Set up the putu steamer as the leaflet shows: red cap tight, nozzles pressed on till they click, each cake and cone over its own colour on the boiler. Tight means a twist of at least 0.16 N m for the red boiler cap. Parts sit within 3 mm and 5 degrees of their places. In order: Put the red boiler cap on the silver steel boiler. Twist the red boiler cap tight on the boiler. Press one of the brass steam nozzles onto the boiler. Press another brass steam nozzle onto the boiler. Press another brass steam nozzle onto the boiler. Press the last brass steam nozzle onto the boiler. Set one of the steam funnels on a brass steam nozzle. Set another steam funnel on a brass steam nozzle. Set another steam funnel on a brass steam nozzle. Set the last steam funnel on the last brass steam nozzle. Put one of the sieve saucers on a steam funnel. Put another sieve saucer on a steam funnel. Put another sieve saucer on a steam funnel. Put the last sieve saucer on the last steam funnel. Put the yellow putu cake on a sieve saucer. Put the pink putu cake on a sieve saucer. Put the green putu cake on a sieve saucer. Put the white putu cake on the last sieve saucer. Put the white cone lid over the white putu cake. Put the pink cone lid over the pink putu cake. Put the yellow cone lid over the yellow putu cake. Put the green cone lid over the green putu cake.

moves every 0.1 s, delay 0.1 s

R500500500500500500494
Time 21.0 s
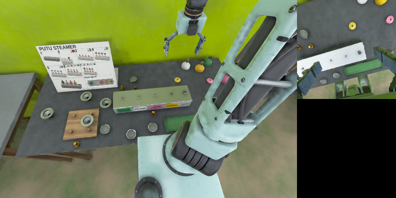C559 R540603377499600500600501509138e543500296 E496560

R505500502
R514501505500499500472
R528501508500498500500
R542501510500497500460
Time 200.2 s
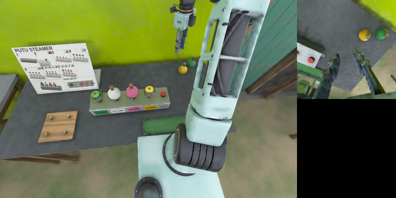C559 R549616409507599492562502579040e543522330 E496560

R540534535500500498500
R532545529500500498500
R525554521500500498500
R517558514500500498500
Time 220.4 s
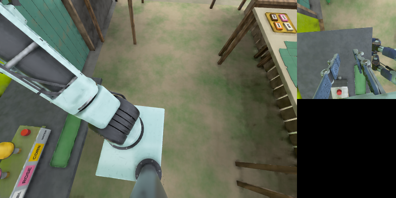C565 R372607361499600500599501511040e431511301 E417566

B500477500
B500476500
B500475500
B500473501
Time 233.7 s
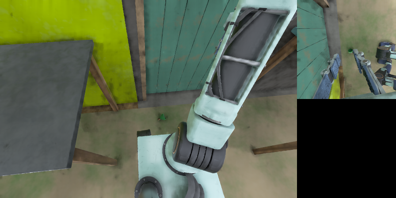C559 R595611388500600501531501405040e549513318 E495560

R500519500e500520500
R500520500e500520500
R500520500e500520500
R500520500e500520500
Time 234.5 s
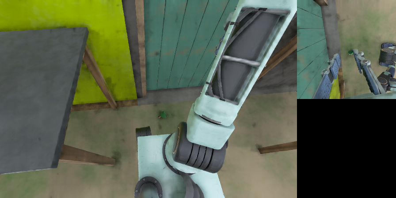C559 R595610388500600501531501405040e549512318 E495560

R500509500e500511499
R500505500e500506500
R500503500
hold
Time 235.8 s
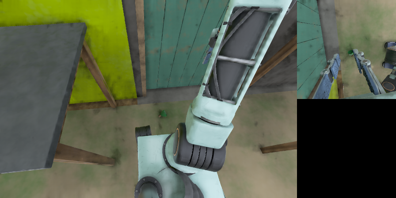C559 R580632383504600502531500405040e541512320 E495560

R467553491502499494500
R468554490502498493500
R468556489503498493500
R469556489503499493500
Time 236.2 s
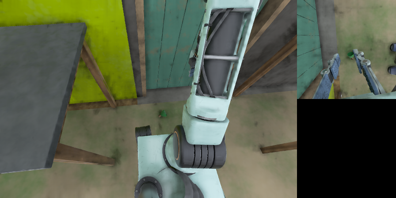C559 R566655379513599505533500406040e531519328 E495560

R470555490503499492500
R470555491503498492500
R471556492503498493500
R472556492503499493500
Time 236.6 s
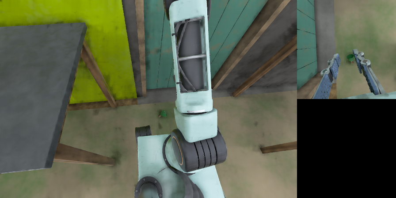C559 R553680374525596510536500407040e511535339 E495560

R472558491503499494504
R472558491502499494500
R472558493502499495500
R474558494502499497497
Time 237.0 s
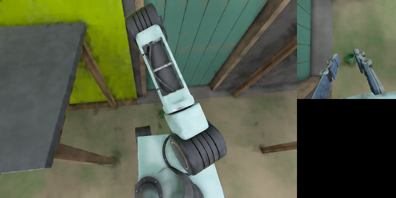C559 R541705371534593513537500407044e488561343 E495560

R476559493502499498500
R476559493
R478559493
R481560494
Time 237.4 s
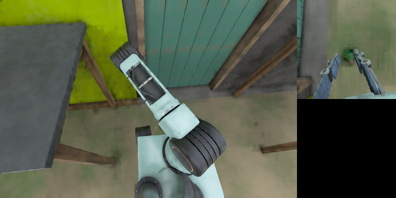C559 R531731368536592515537501407041e477588339 E495560

R484558495500499500500
R489545496
R493530497
R496515500
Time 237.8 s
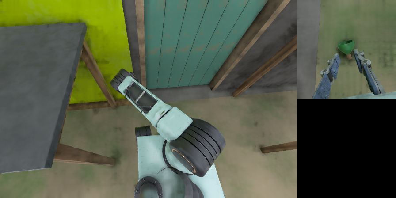C559 R525753366537592515538500407041e473609332 E495560

R499505500
hold
hold
R500509500
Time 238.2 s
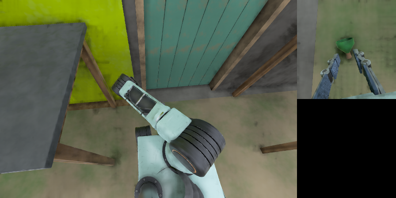C559 R525755366536592515538500407041e474610332 E495560

R500519500
R501527499
R500529500501500500500
R500530500
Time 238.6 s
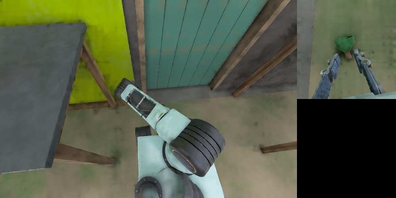C559 R525764365537592515538500407041e476621329 E495560

R499529500
R500520500
R500512500
R500505500
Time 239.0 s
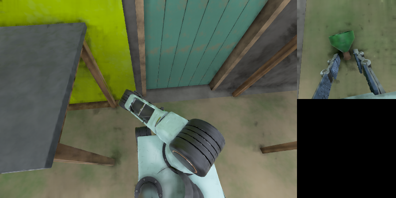C559 R525774365537592516538501407041e478631324 E495560

hold
hold
R500500500500500500473
hold
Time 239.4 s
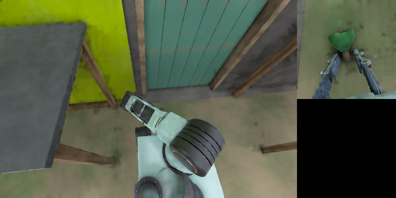C559 R525775365537592516538501407041e479631324 E495560

hold
hold
hold
hold
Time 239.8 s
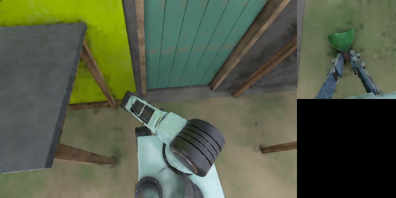C559 R525775365537592516538501407021e478631324 E495560

R500499501
R500493501
R501485501
R500479500499500501500
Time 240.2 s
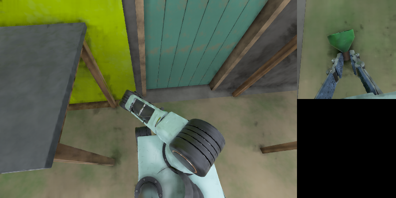C559 R525772366536592516538501407020e478628326 E495560

R500474499498501503500
R500468499497501508500
R499464499495500512500
R498461500493500515500
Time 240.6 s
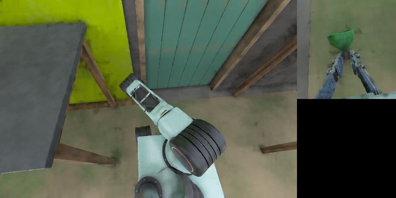C559 R524759365526596512537502407020e487607343 E495560

R498462500493500516500
R497461501493500516500
R496461500493500517500
R495460499492500518500
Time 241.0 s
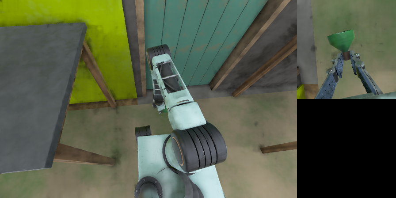C559 R523742365504600503537501407020e518584357 E495560

R495461498492500518500
R494462499492500518500
R493462499493500519500e574481487
R492461498493500519500e570486482
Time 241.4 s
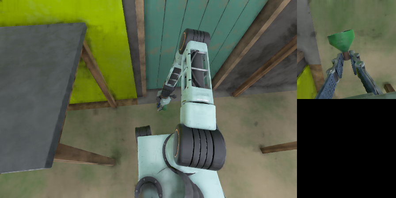C559 R520725364478597492537501407020e549571355 E495560

R492461497492500519500
R493461497492500519500
R492462497492500520500
R490462497492501520500
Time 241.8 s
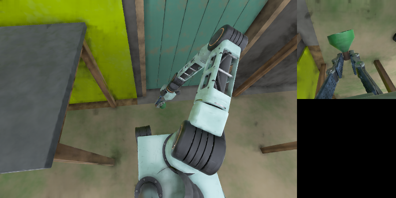C559 R517708363453586482537501407020e572568346 E495560

R486462496492501519500
R485461495492500519500
R484461494492500520500
R484463494492500520500
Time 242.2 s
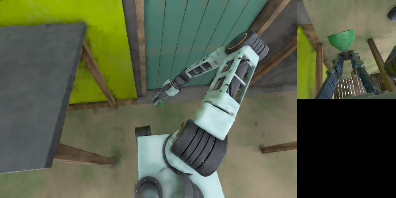C559 R511691361432568474537501407020e583569340 E495560

R484464495492500519500
R483463495492500519500
R482462496493500519500e513516492
R482462497493500518500e512518493
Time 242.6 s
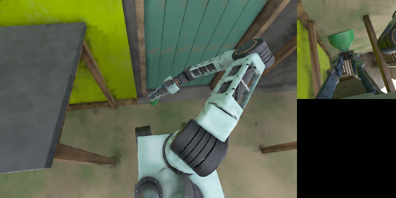C559 R504675359417545468536501407020e589574336 E495560

R483463497493500518500e509518495
R484465497493500517500e506515496
R484465497493500517500
R484464496493500516500
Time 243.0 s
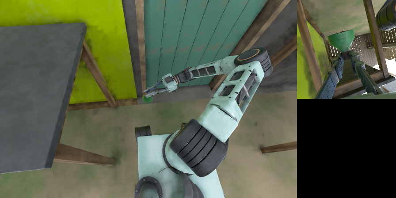C559 R497659358409519464536501407020e593580334 E495560

R485466496494500514500
R489473497496500511500
R493481499497500508500
R496490499498500505500
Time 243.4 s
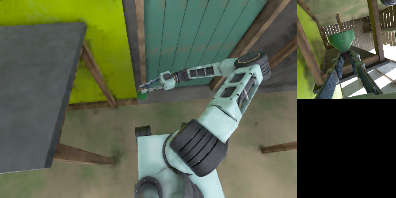C559 R492647357407502464537500407020e593583334 E495560

hold
hold
hold
hold
R500497500e503498499
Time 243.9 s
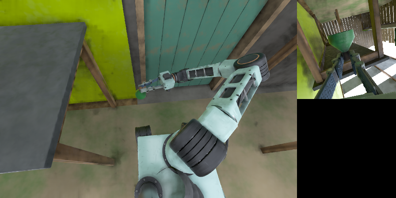C559 R492646356407500463537500407020e593583333 E495560

R500493500e502494498
R500491501e501490499
R500488500e500488500
R500484500e500484500
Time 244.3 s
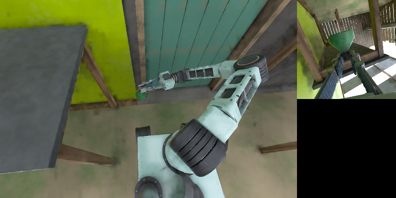C559 R492647356407500463537500407020e594585333 E495560

R500482500e501481499
R500478500e500477500
R500476500e500475500
R500473500e500472500
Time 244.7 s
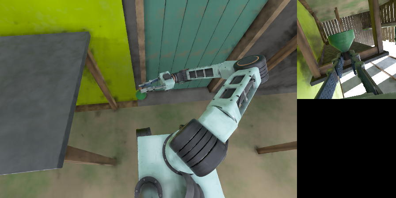C559 R492647356407500464536500407020e594585333 E495560

R500471500e501471499
R500472500e501473499
R500475500e501475499
R500478500e500478500
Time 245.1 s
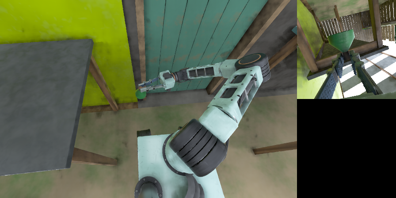C559 R492645356407500464536500407020e594583333 E495560

R500477499e500477500
R500477500e500477500
R500477500e501477499
R500477500e500477500
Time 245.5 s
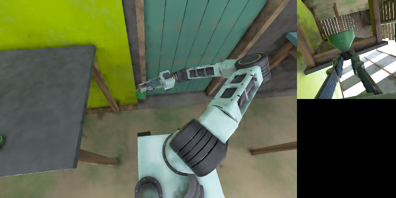C559 R492645356407500463537500407020e594583333 E495560

R500477500e500477500
R500477500e500477500
R500477500e500476500
R500478500e500478500
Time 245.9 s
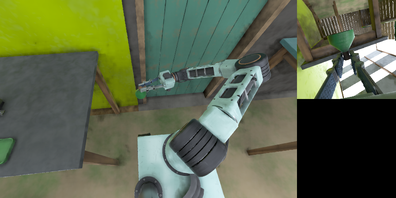C559 R492645356407500464536500407020e594583333 E495560

R500478500e500478500
R500477500e501477499
R500476500e501476499
R500478500e500477500
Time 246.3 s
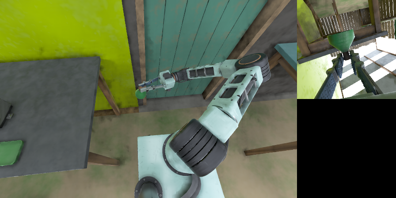C559 R492645356407500464536500407020e594583333 E495560

R500479500e500478500
R500477500e500477500
R500477500e500476500
R500477500e500477500
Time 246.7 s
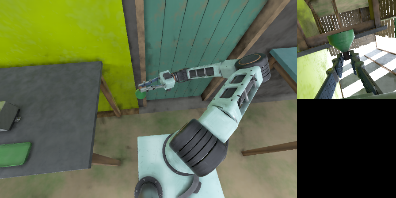C559 R492646356407500464536500407020e594583333 E495560

R500476500e501476499
R500477500e501476499
R500476500e500476500
R500476500e500476500
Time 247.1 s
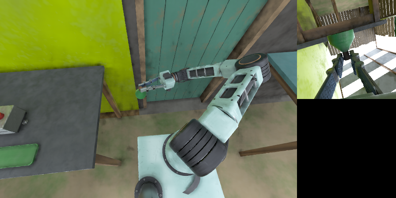C559 R492645356407500464536500407020e594583333 E495560

R500477500e500477500
R500478500e500478500
R500478500e500478500
R500477500e500477500
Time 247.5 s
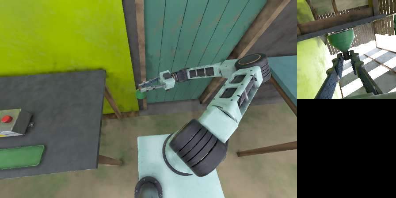C559 R492646356407500463537500407020e594584333 E495560

R500477500e500477500
R500478500e500478500
R500480500e500479500
R500483500e500482500
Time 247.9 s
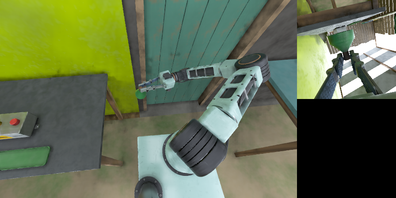C559 R492646356407500463537500407020e594584333 E495560

R500486500e500485500
R500489500e500488500
R500492500e500493500
R500495500e501495501
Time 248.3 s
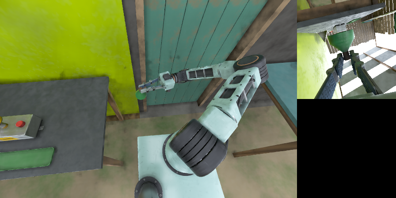C559 R492648356407500463537500407020e594585333 E495560

hold
hold
hold
R492499498
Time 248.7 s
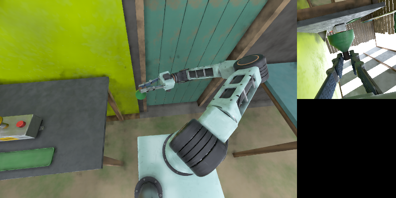C559 R492647356407500463537500407020e594584333 E495560

R483499496
R471499493
R463499491500501499500
R456500490
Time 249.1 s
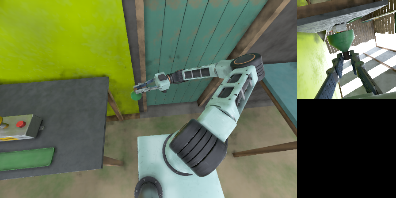C559 R480647353407500463537500407020e590585336 E495560

R452500490e484509513
R451500489e483511513
R450500488e480512514
R450499489e480512513
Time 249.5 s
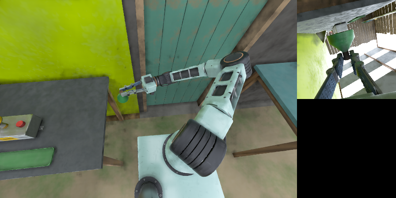C559 R459647348407500463537500407020e582589342 E495560

R451499489e478513513
R450500489e474514514
R450500489500501499500e473514513
R449500489e472514512
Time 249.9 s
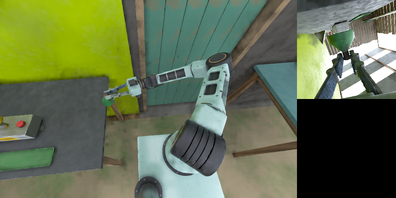C559 R438647343407501463537500407020e571596348 E495560

R448499489e468514512
R448500489501500499500e465515511
R450502489
R451504489
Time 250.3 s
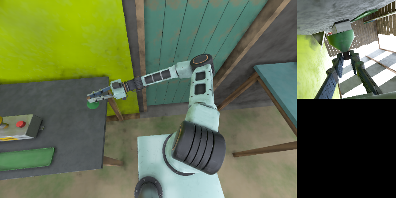C559 R415647338407502463537500407020e555602353 E495560

R453508490
R454515490
R458520492
R471524495500502499500
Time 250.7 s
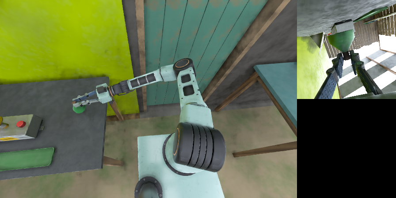C559 R396653333407502463537500407020e538611354 E495560

R484524497
R493520499
R497514500
R500507500
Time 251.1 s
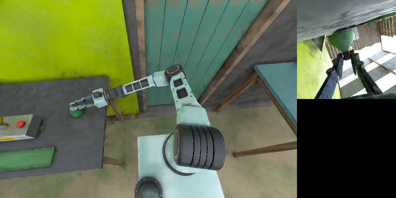C559 R391662332407503464536500407020e533617352 E495560

R500502500
hold
R500500500
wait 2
R500502501
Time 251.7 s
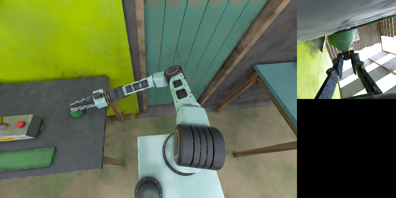C559 R391663332407503464536500407020e533617352 E495560

R500503501
R500504500
R500505500
R501505500
